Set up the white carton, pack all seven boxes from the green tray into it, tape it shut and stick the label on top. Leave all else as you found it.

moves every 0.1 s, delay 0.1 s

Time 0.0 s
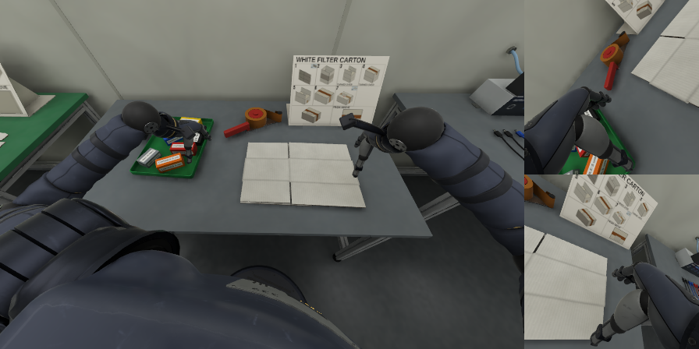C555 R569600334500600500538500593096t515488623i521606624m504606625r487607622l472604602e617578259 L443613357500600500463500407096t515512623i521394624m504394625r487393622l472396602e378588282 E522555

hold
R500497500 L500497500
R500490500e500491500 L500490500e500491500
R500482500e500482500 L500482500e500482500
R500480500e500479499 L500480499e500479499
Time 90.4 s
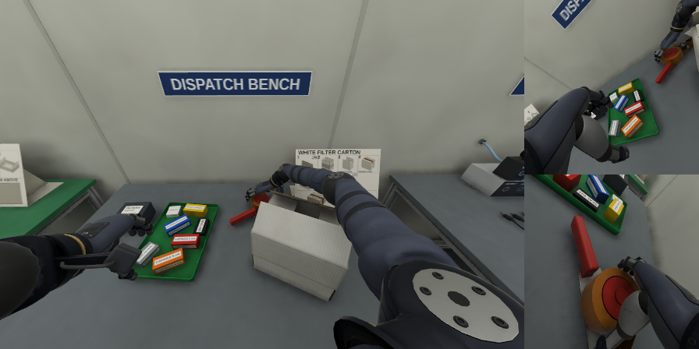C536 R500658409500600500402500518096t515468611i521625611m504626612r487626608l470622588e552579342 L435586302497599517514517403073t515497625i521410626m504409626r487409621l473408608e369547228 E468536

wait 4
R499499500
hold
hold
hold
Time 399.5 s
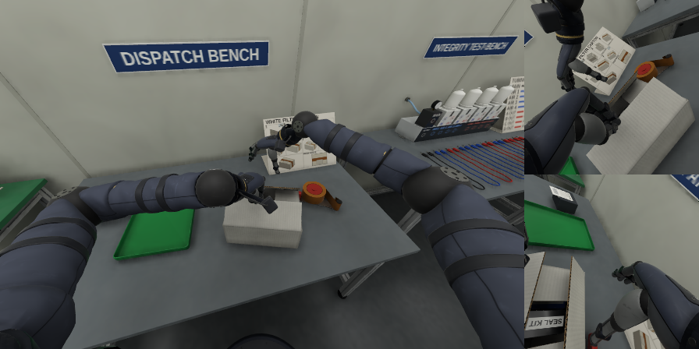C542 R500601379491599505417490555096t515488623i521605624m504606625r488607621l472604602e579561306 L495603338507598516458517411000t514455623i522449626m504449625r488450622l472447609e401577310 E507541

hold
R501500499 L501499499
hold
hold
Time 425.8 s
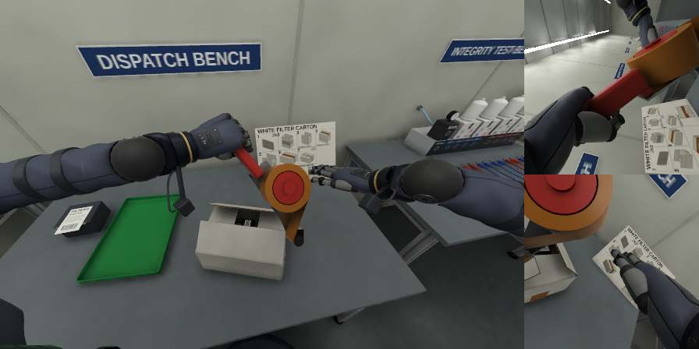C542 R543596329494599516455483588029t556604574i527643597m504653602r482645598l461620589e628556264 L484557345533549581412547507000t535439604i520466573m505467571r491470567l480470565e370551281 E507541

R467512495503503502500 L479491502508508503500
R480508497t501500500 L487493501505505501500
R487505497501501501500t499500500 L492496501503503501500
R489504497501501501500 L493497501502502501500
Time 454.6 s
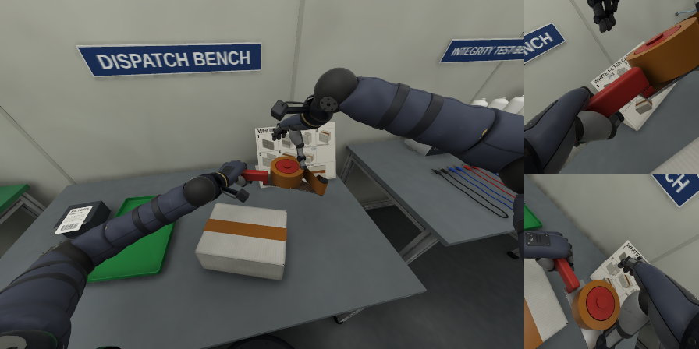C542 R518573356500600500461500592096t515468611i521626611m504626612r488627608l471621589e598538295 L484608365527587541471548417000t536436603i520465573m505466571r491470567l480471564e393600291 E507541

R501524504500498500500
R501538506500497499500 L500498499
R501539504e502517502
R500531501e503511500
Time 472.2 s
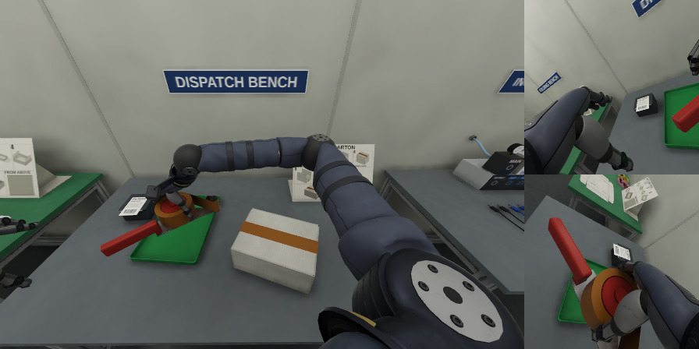C536 R435604349501600500407500536096t515493624i520613619m503610623r487608621l472607600e537555349 L376587302489587548537549421096t515512623i521396625m504394625r487394622l472396602e373584184 E462535

R530516535
R531517535500501500500
R532517536500502500500
R532518536i498496501m501489501r503490503
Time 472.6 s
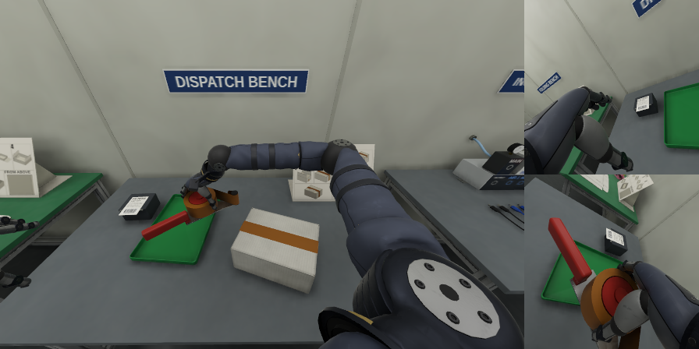C536 R449612366500600500408500538096t515493624i520613619m503610623r487608621l472607600e551559348 L376586302489587549537549421096t515512623i521396625m504394625r487394622l472396602e373584185 E462535

R532517536
R531517535500501500500
R531517535t498521502r502492502e516505496
R531517535500501500500e514504496
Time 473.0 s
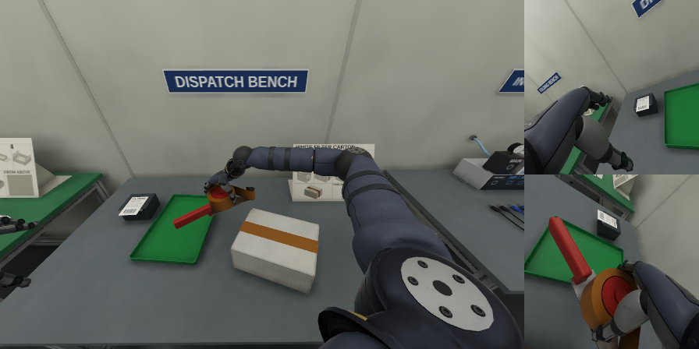C536 R463621381500600500408500539096t515493624i520612619m504610623r487608621l472607600e560564346 L376587302489587548538549421096t515512623i521396625m504394625r487394622l472396602e373584185 E462536

R531517536500501501500e512507496
R531518536500501501500e509507497
R531517536500502500500e505507498
R531516535
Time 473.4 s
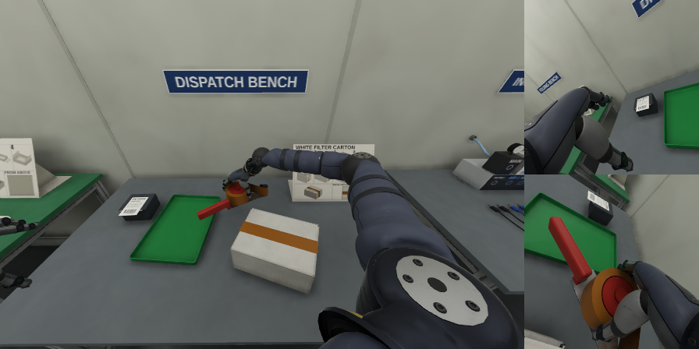C536 R477630398499600499409500541096t515494624i520612619m504610623r487609621l472607600e564566345 L376586302489587548538549421096t515512623i521396625m504394625r487394622l472396602e373584185 E462536

R531516535
R531517535500501500500
R531518535
R529520533
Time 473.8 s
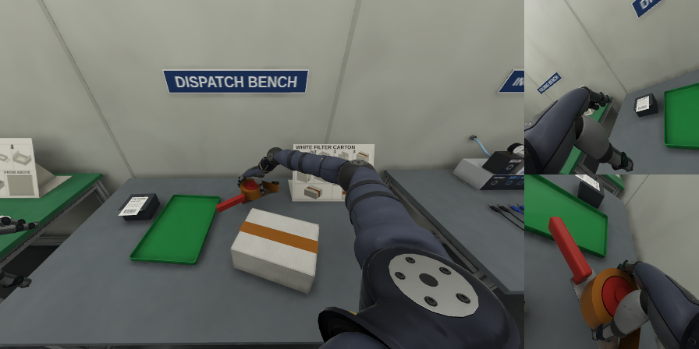C536 R491638413499600499409500542096t515494624i520612619m504610623r487609621l472607600e561573345 L376586302489587548537549421096t515512623i521396625m504394625r487394622l472396602e373584185 E462535

R524523529501501500500
R515532518
R507539507
R502531502500500500500
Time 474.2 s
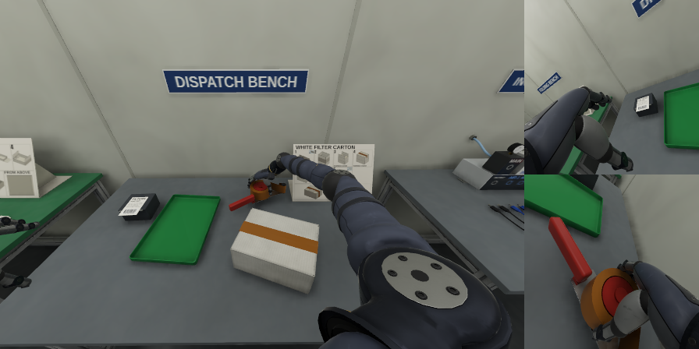C536 R498653422499600499410500543096t515494624i520612619m504610623r487609621l472607600e550582345 L376586302489587548537549421096t515512623i521396625m504394625r487394622l472396602e373584185 E462535

R500516500
R500505499
hold
hold
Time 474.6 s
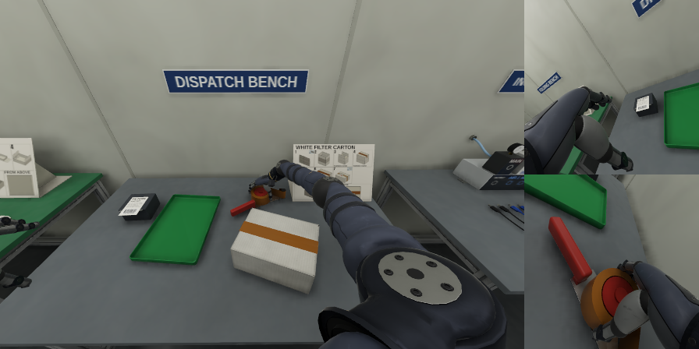C536 R498657422499600499410500543096t515494624i520612619m504610623r487609621l472607600e547585344 L376586302489587549537549421096t515512623i521396625m504394625r487394622l472396602e373584185 E462535

Rt497520502r503491502
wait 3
R499498500
hold
hold
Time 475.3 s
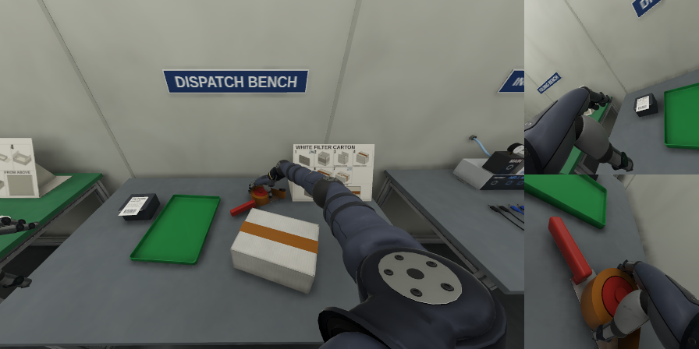C536 R498657422499600499410500543096t515494624i520612619m504610623r487608621l472607600e547585344 L376586302489587548537549421096t515512623i521396625m504394625r487394622l472396602e373584185 E462535

R500498500
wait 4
Rt496521502i500497501r502490503
hold
hold
Rt497520502r502491502
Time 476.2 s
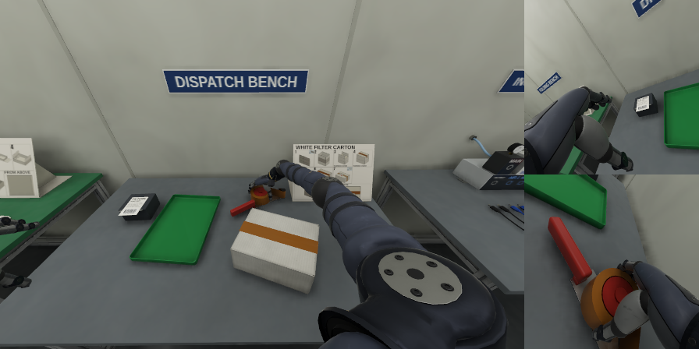C536 R498657422499600499410500543096t514494624i521612619m504611623r487609621l472607600e546585344 L376586302489587548537549421096t515512623i521396625m504394625r487394622l472396602e373584185 E462535

hold
hold
Rt498520502r502490503
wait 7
Rt499520502i498497501r502491502
hold
hold
Rr502490503
hold
hold
hold
Rm500489501r502491502
hold
hold
hold
Ri499496502r503490503
hold
hold
Rr502491502
hold
hold
hold
hold
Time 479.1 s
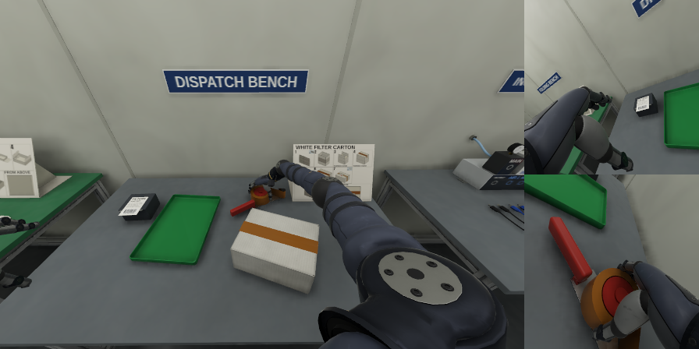C536 R498657422499600499410500543096t514494624i520613619m503611623r487609621l472607600e546585344 L376586302489587548537549421096t515512623i521396625m504394625r487394622l472396602e373584185 E462535

hold
hold
hold
hold
hold
hold
hold
Rt497520502r503490503
hold
hold
Rm501489501r503492502
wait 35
Rr502491503
hold
hold
hold
hold
hold
hold
hold
hold
hold
hold
hold
hold
hold
hold
hold
hold
hold
hold
hold
hold
hold
hold
hold
hold
hold
hold
Rt497518502i500497501m501490501r502493502
Rt499508502i500499501m500496501r501497501
Rt500499500i500501500m500501500r500501500
Rt500499500i500502499m500502499r500502499l500502499
Rt500499500i499502498m500503498r500503498l500503497
Rt500498500i499504497m500504497r500503498l500504497
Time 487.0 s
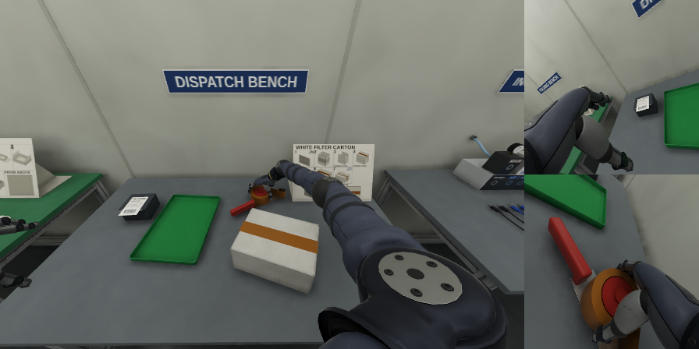C536 R498657422499600499410499543096t514491623i521615618m503613622r487611620l472608600e546585345 L376586302489587549537549421096t515512623i521396625m504394625r487394622l472396602e373584185 E462535

Rt500491497i500511492m500509493r500507495l500507495
Rt501479489i501512491m500512490r501513490l498515487
Rt501478487r501509493l498511489
Rt499487491i501504497m501506496r501507494
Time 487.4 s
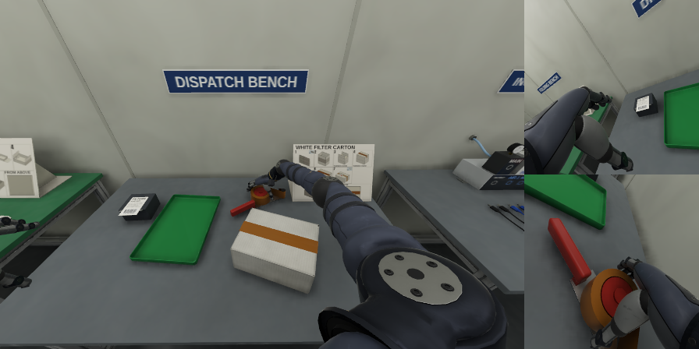C536 R498657422499600499410499543096t515475617i520627609m503623613r487622612l471619591e546585345 L376586302489587548537549421096t515512623i521396625m504394625r487394622l472396602e373584185 E462535

Rt500496496i500502499m501501500
Rt500500499
Ri500499501
Ri500496503
R500499500i500496503l500500501
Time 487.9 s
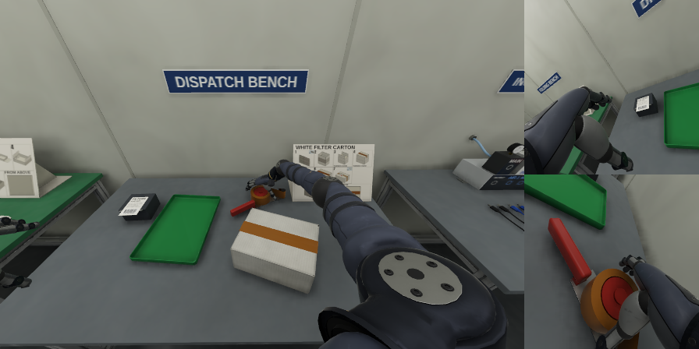C536 R498657422499600499410500543096t515467610i521629608m504626612r488626609l470622587e546585345 L376586302489587548537549421096t515512623i521396625m504394625r487394622l472396602e373584185 E462535

hold
R500498500
R500483500e512487502
R500463499
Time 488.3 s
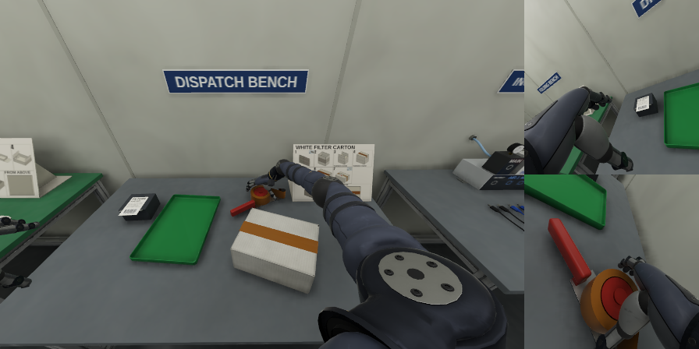C536 R498656422499600499410500543096t515467610i521625611m504626612r488626609l470622588e549582345 L376586302489587548537549421096t515512623i521396625m504394625r487394622l472396602e373584185 E462535

R501454491
R499456481
R498463470
R496469460500499500500
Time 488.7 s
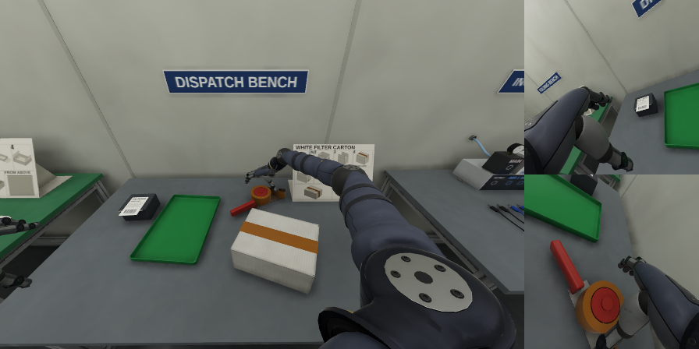C536 R498637417499600499410499543096t515467610i521625611m504626612r488626608l470621588e566571344 L376587302489587549537549421096t515512623i521396625m504394625r487394622l472396602e373584185 E462535

R495472455
R495472454
R495472454499499500500
R495472454499498500500e524484488
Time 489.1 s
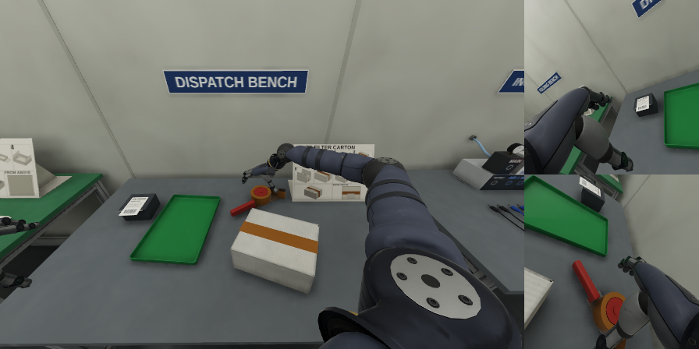C536 R496624397499600500409499543096t515467610i521625611m504626612r488626608l470621588e581564338 L376587302489587549537549421096t515512623i521396625m504394625r487394622l472396602e373584185 E462535

R495472454
R495472454
R495472454499499499500
R496472454500498499500
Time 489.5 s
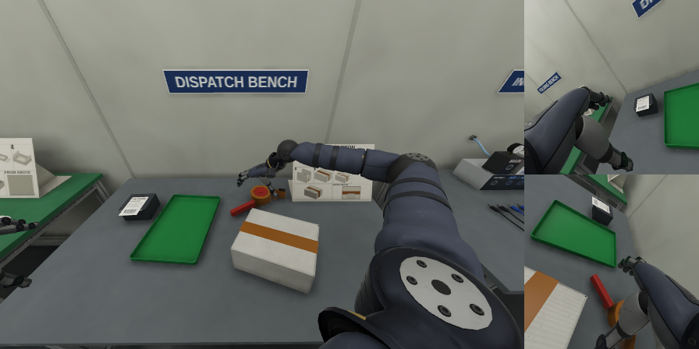C536 R494612377499600500409499541096t515467610i521625611m504626612r488626608l470621588e589559333 L376586302489587548537549421096t515512623i521396625m504394625r487394622l472396602e373584185 E462535

R496472455
R495472455
R495472455499499500500
R496473455
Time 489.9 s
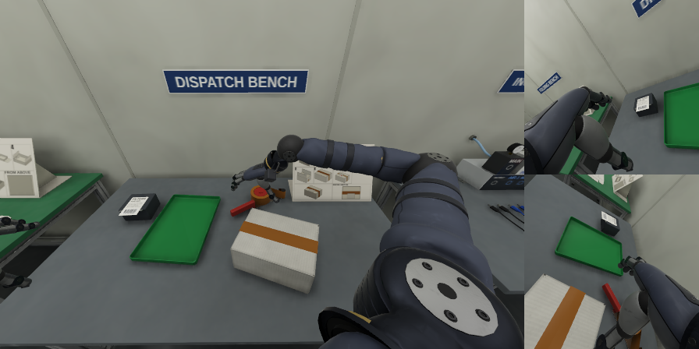C536 R492599356500600501408500540096t515468610i521625611m504626612r488626608l470621588e592557330 L376586302489587549537549421096t515512623i521396625m504394625r487394622l472396602e373584185 E462535

R497481469
R498492488
hold
hold
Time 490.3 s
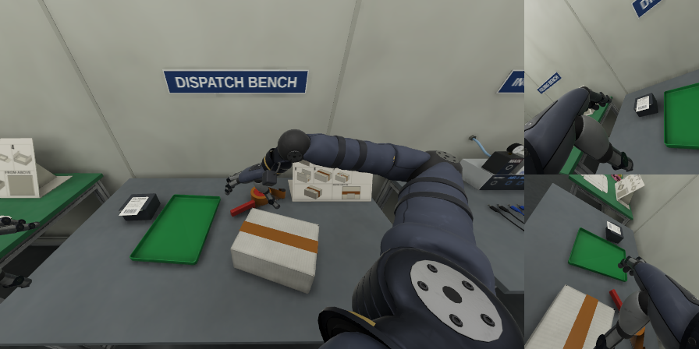C536 R491593346500600500408500539096t515468610i521625611m504626612r488626608l470621588e592556330 L376586302489587549537549421096t515512623i521396625m504394625r487394622l472396602e373584185 E462535

R500501500500499500500
R500500499
hold
hold
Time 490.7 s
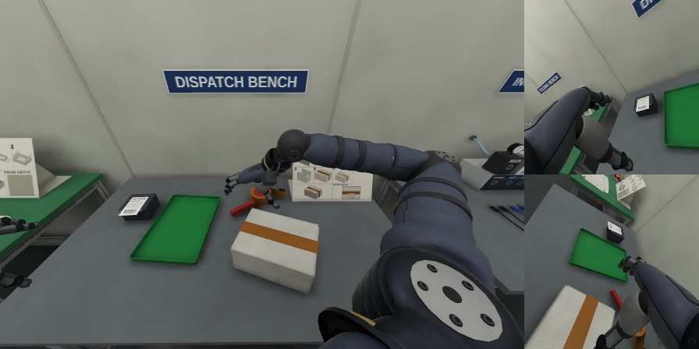C536 R490593346500600500408500539096t515468610i521625611m504626612r488626608l470621588e592556330 L376586302489587549537549421096t515512623i521396625m504394625r487394622l472396602e373584185 E462535

hold
hold
B505500504
B518500513
B534501523
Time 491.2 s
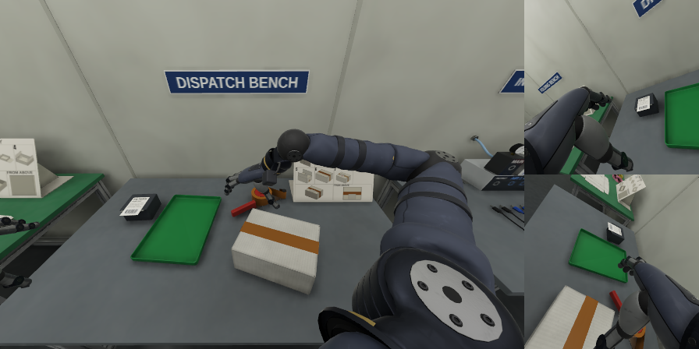C536 R490593346499600501408499539096t515468610i521625611m504626612r488626608l470621588e591557332 L375586302489586549537549421096t515512623i521396625m504394625r487394622l472396602e371584186 E462535

L495504504 B543501529
B542501528
B533501522
B518500512
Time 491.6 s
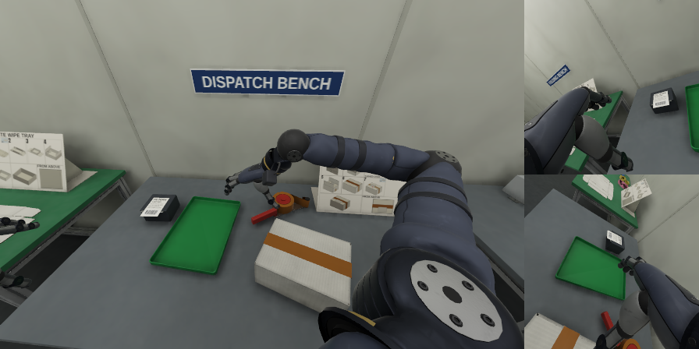C536 R491594345500600500408500539096t515468610i521625611m504626612r488626608l470621588e594556328 L376587301490587548538548421096t515512623i521396625m504394625r487394622l472396602e374584183 E462535

B504500499
B499500490
R503499499 B499500483
L499501503 B500500475
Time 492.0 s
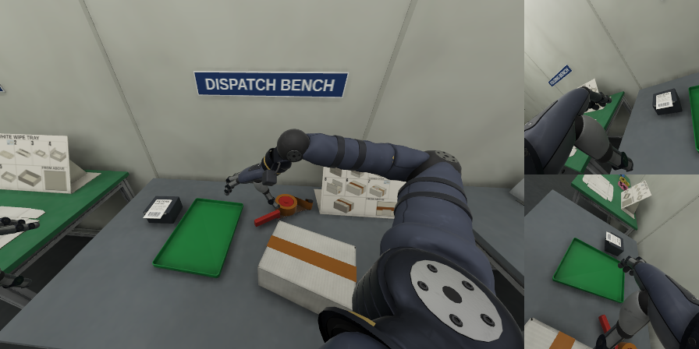C536 R490593346500600500408499539096t515468610i521625611m504626612r488626608l470621588e592557331 L375586302489587549537549421096t515512623i521396625m504394625r487394622l472396602e372584185 E462535

B500500467
R501500500 L501500501 B500500460
B500500453
B500500447
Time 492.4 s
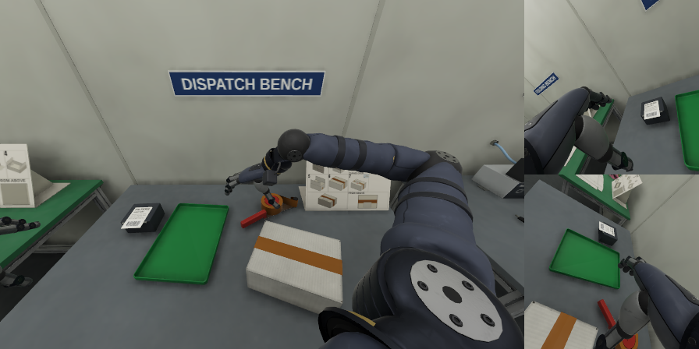C536 R491593346500600500408500539096t515468610i521625611m504626612r488626608l470621588e593556330 L376586302489587549537549421096t515512623i521396625m504394625r487394622l472396602e373584185 E462535

L500500501 B500500441
B500500435
R500500500 B500500431
R502500500 B500500427
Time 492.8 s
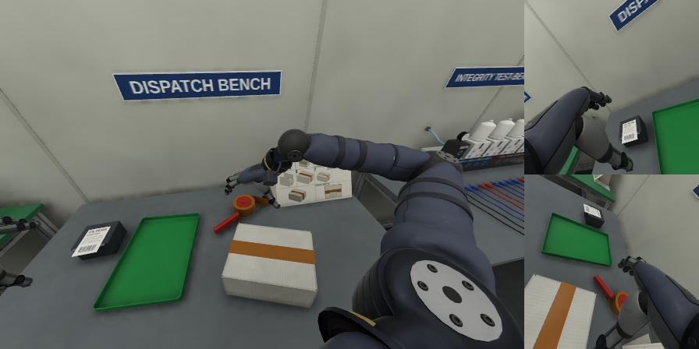C536 R491593346500600500408500539096t515468610i521625611m504626612r488626608l470621588e593556330 L376587302489587548538549421096t515512623i521396625m504394625r487394622l472396602e373584185 E462535

L502499500 B500500424
B500500421
B500500420
B500500419
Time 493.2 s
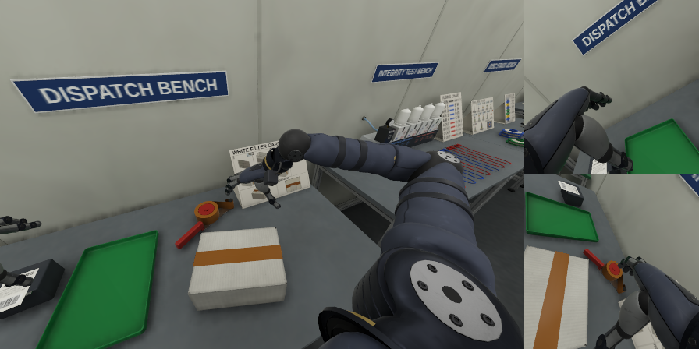C536 R491593346500600500408500539096t515468610i521625611m504626612r488626608l470621588e593556330 L376586302489587548537549421096t515512623i521396625m504394625r487394622l472396602e373584185 E462535

B500500419
B500500420
B500500422
B500500424
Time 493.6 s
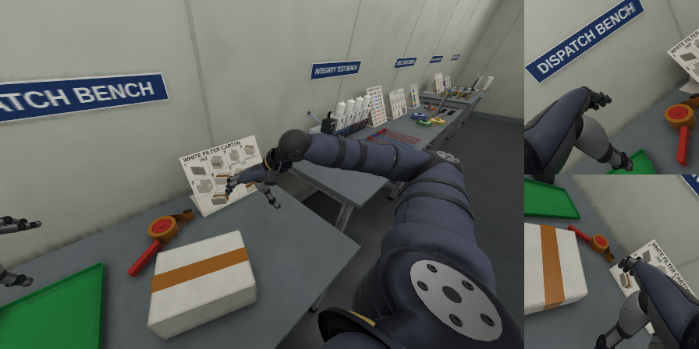C536 R491593346500600500408500539096t515468610i521625611m504626612r488626608l470621588e593556330 L376586302489587548537549421096t515512623i521396625m504394625r487394622l472396602e373584185 E462535

B500500427
B500500431
B500500436
B500500442
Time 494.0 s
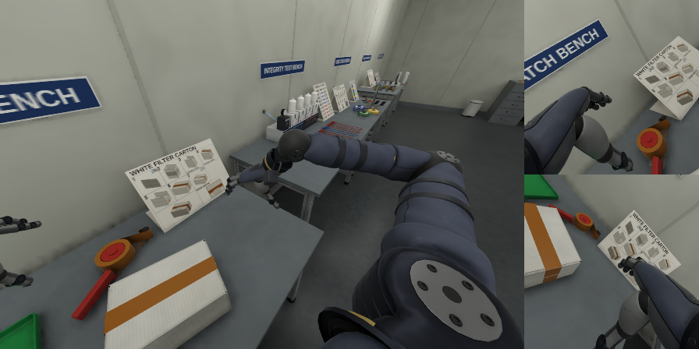C536 R491593346500600500408500539096t515468610i521625611m504626612r488626608l470621588e593556330 L376586302489587548537549421096t515512623i521396625m504394625r487394622l472396602e373584185 E462535

L499500499 B500500448
B500500454
R499500499 B500500461
B500500469
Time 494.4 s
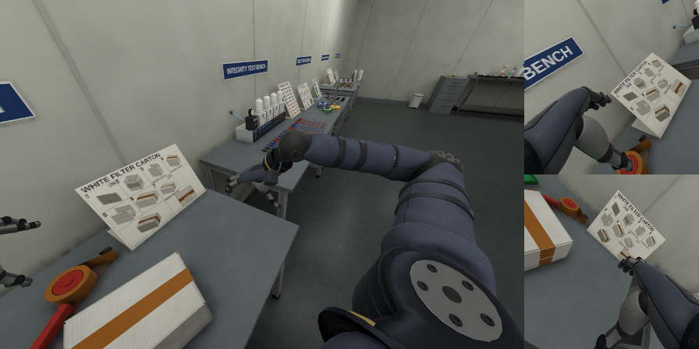C536 R491593346500600500408500539096t515468610i521625611m504626612r488626608l470621588e593556330 L376586302489587548537549421096t515512623i521396625m504394625r487394622l472396602e373584185 E462535

R499500500 B500500476
L499500499 B500500484
R499499500 L499500498 B500500492
R499499499 B495500503
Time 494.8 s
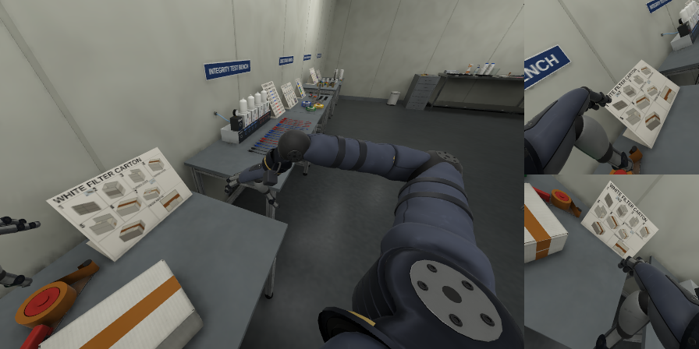C536 R491593346500600500408500539096t515468610i521625611m504626612r488626608l470621588e592556330 L376586302489587548537549421096t515512623i521396625m504394625r487394622l472396602e373584185 E462535

B482500516
B467499531
R502497495 B456498542
L502496493 B453498544
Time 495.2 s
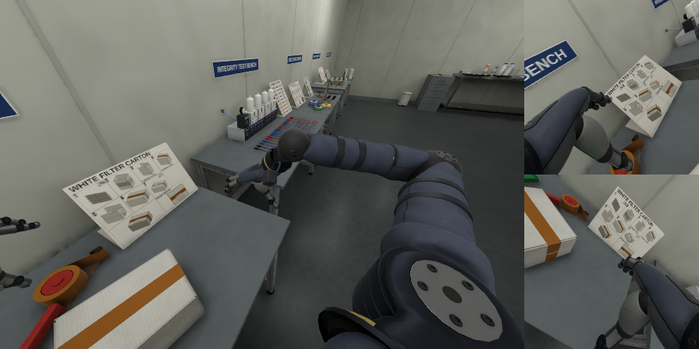C536 R490593346500600500408500539096t515468610i521625611m504626612r488626608l470621588e593556330 L376587302489587548538548421096t515512623i521396625m504394625r487394622l472396602e373584184 E462535

B457498538
B467499528
B483500514
L499502506
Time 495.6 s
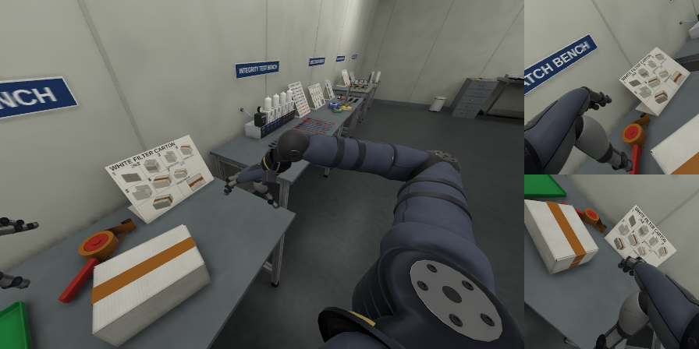C536 R490593346500600501408499539096t515468610i521625611m504626612r488626608l470621588e591557332 L375586302489586549537549421096t515512623i521396625m504394625r487394622l472396602e372584186 E462535

hold
R499501502
hold
hold
